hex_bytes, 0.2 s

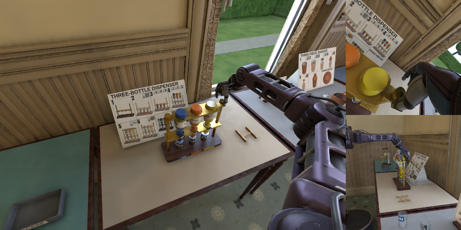R 222 435 572, 0 100 0, -30 0 96, 34, tips 11 5 104, 13 67 106, 6 36 62, -8 34 56, -18 33 50. Base. Head -23 43. Camera 708, 0 68 73, 100 0 0

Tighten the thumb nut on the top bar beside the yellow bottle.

8198217F6800800800C068088218007F37F2800800800800800800800800800800800800800800800
